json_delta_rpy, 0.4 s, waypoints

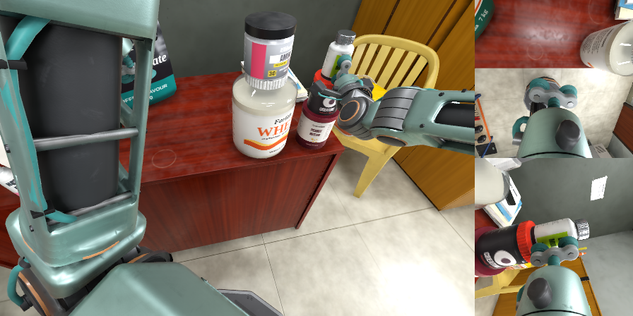R 694 107 297, 88 47 0, -1 1 100, 0. L 356 452 334, 23 -4 -97, 53 -83 16, 40. Camera 115 42 574, 54 35 -77, 55 -84 0

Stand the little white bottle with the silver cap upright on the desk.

{"right": {"position": {"x": 18.4, "y": 10.4, "z": 1.6}}, "left": {"position": {"x": -0.2, "y": -0.2, "z": 0.1}}}
